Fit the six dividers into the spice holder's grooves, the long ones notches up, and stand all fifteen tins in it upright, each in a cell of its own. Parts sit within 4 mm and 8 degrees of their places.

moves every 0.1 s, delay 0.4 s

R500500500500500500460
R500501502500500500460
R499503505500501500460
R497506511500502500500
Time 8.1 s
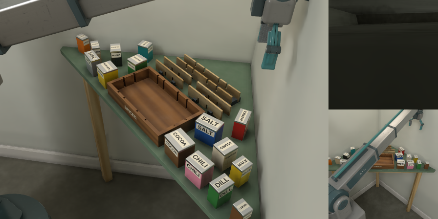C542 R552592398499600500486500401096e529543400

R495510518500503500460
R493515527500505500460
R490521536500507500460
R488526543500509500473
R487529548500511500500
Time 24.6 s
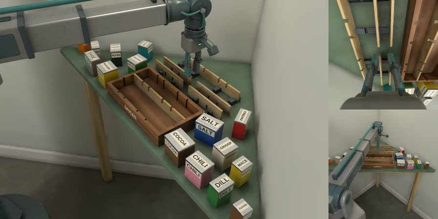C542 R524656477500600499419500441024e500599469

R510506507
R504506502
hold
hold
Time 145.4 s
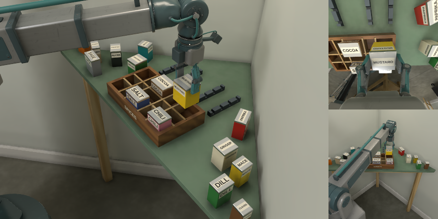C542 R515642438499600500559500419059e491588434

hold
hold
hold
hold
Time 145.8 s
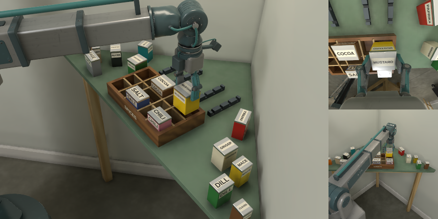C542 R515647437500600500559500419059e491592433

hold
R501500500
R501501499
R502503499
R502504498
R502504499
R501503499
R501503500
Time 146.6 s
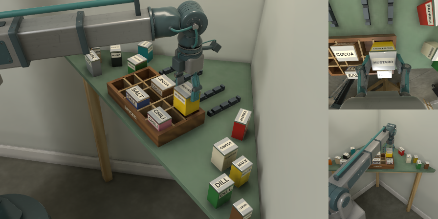C542 R515648437500600500559500419059e491593433

R500503500
hold
hold
hold
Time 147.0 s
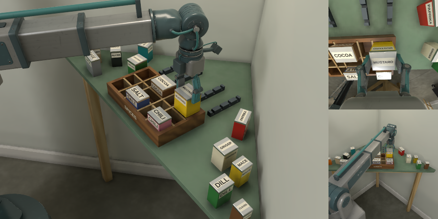C542 R516649437500600500559500419059e491594433

hold
hold
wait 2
R500503500
R500508501
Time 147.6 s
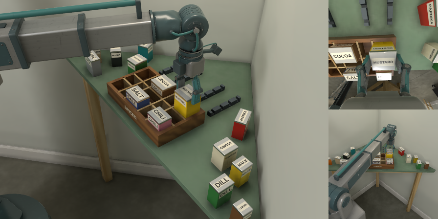C542 R516650437500600500559500419059e491594433

R500514501
R500519501
R500520500
R500519500
R500515500
R500511500
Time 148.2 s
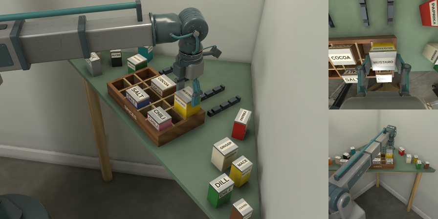C542 R516653437500600500559500419059e491596433

hold
hold
hold
hold
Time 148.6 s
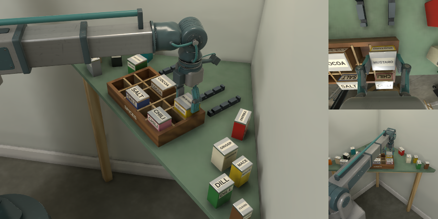C542 R516659437500600500559500419059e491602433

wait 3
R500504500500500500514
R500504500500500500512
hold
hold
R499499500
hold
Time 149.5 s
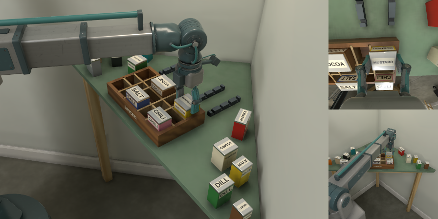C542 R516659437500600500559500419059e491603433

hold
hold
R500496500
R501492499
R500485499
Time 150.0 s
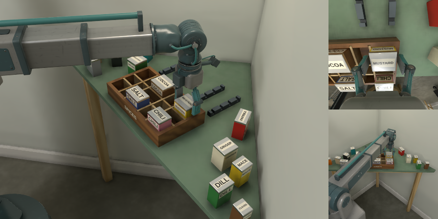C542 R516660437500600500559500419071e491603433

R500480499
R499480500
R499484500
R499491500
hold
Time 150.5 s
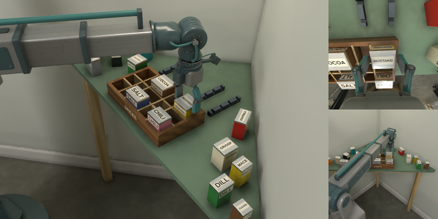C542 R516657437500600500559500419071e491601433

hold
hold
R500496500500500500491
R500493501
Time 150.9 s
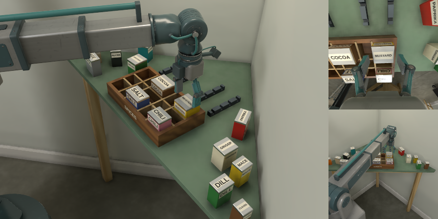C542 R516652437500600500559500419071e491596433

R495490508500499500500
R489490517
R481492529
R475495539500499500500
R470498546500498500500
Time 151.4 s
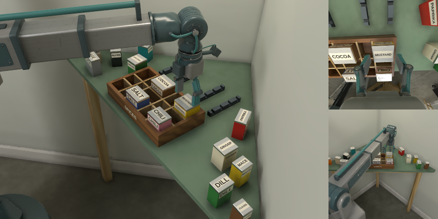C542 R516651437500600500559500419062e491596433

R467500549500497500500
R466501551500497500500
R466502551500497500500
R466501552500497500500
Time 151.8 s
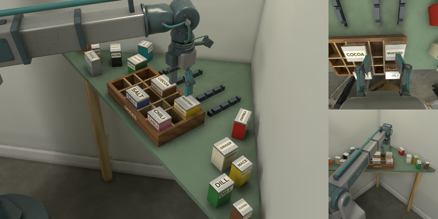C542 R510648446500600500559500420062e486593439

R465500553500497501500
R464500553501497501500
R464500553501497501500
R463499553501497500500
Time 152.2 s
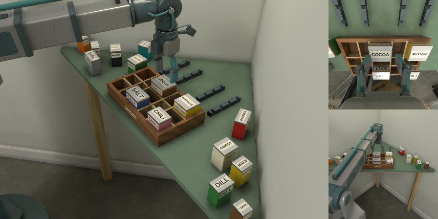C542 R499648462500600499562499422062e476593453

R462498552500497500500
R465498549
R469500543500498500500
R478506532
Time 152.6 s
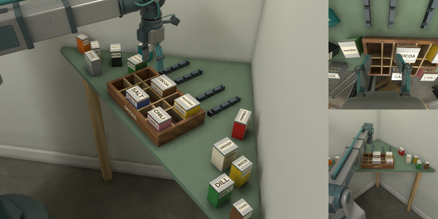C542 R487648479500600499565500424062e466593467

R486513522
R493516511
R497515504
R499510501
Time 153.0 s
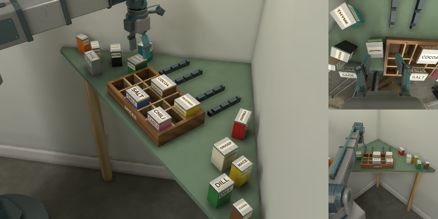C542 R476648495500600499567499425062e456593481

hold
hold
hold
hold
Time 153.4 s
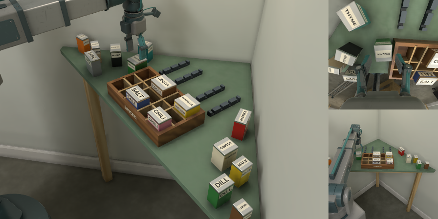C542 R473653499500600499567499426062e452597485

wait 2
R500503500
R500507500
R501513500
R502517500
R502517500
R501513499
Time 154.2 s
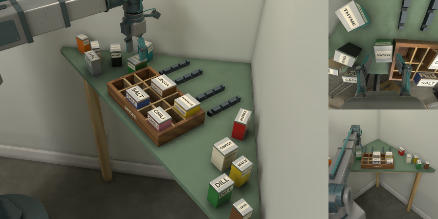C542 R473654499500600499567500426062e452598485

R501508499
hold
hold
hold
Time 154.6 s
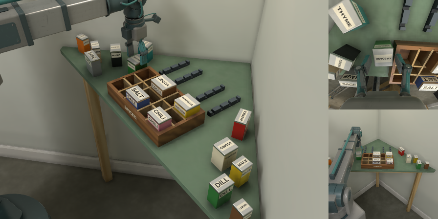C542 R474658499500600499567500426062e453602485

hold
R499500500501499501460
R499500500501499501460
R500500500500500500460
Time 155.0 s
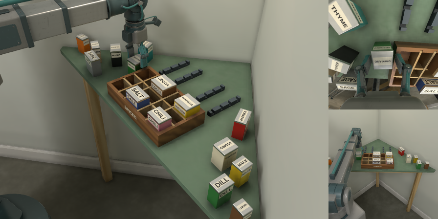C542 R474660499500600499567500426062e453604485

R500500500500500500460
R500500500500500500490
R500500500500500500490
R500500500500500500490
hold
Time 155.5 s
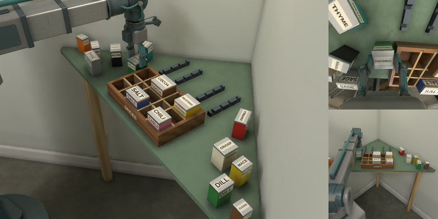C542 R474660499499600500567501426050e453604485

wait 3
R500497500
R500492500
R500483501
R501473501
R501462502
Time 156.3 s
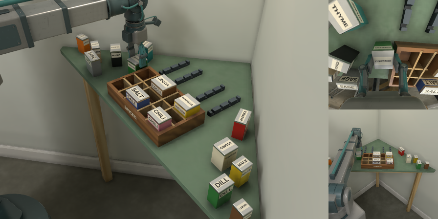C542 R474660499499600500567501426049e453604485

R500455501
R501453497500501500500
R503456491
R510468477500504500500
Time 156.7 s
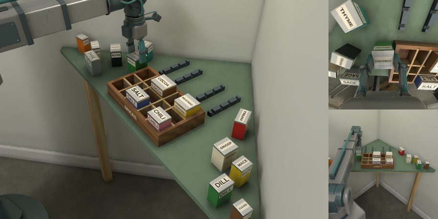C542 R474653499499600500568501426049e453597485

R517483465500507500500
R519495459499509500500
R518501462499508500500
R513508473
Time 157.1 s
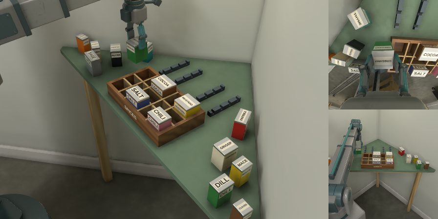C542 R475640498499600500567500426049e454588484

R508514483500503499500
R504520493
R502521497
R501518499500500500500
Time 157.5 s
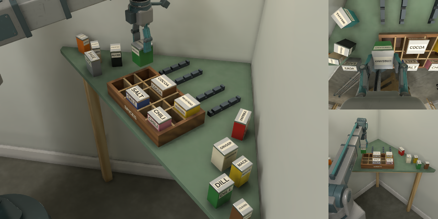C542 R480638485499600500560500420049e458584475

R501514499
hold
R500504500
hold
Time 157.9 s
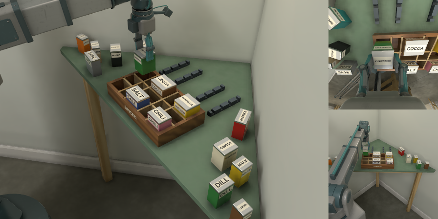C542 R482644483500600500559500419049e460589471

R500500500
hold
hold
hold
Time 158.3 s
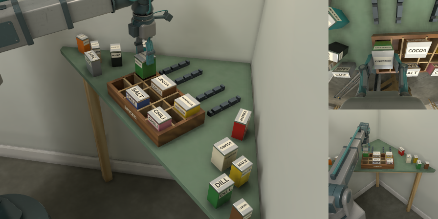C542 R482647482500600500559500419049e460592471

R500501500
R500502501
R500503502
R500503502
R499504501
R499504500
R499504500
R500504500
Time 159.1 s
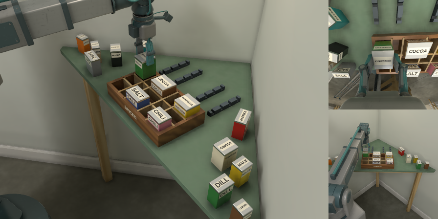C542 R482648483500600500559500419049e460593471

hold
hold
hold
hold
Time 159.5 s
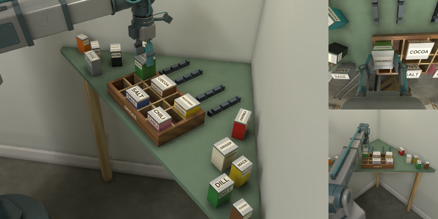C542 R482649483500600500559500419049e460594472

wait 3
R501503500
R501507500
R502513500
R502517500
R501517500
R501516499
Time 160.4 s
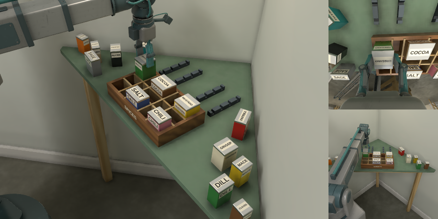C542 R482650483500600500559500419049e460595472

R500513499
R500510499
hold
R500502500
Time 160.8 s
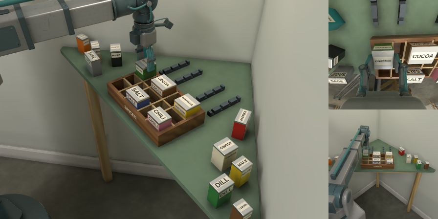C542 R482654483499600500559500419049e460598472

R500501500
hold
hold
hold
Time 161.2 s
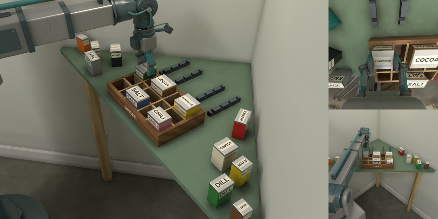C542 R482658483500600500559500419049e460602471

hold
R500501500500500500514
R500501500500500500512
hold
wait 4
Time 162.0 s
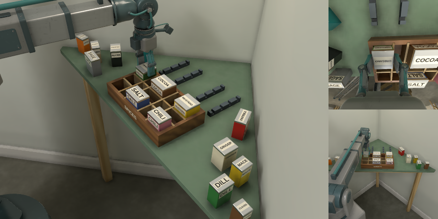C542 R483658483499600500559500419056e461602471

hold
R500497500
R500493500
R500487500
R500483500
R500483500
R500487500
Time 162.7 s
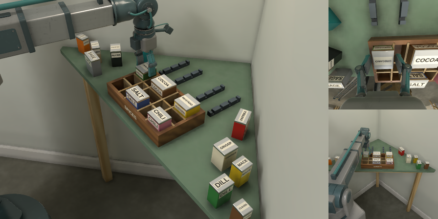C542 R483658483499600500559500419061e460602471

hold
hold
hold
hold
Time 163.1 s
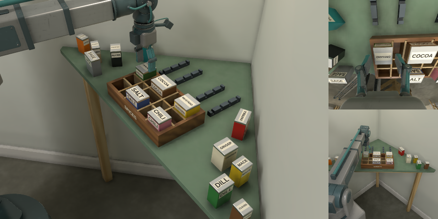C542 R482653483499600500559500419061e460598471

R500496500500500500521
R499493501
R494490504
R485490508
R473493512500501500500
R462497516500502500500
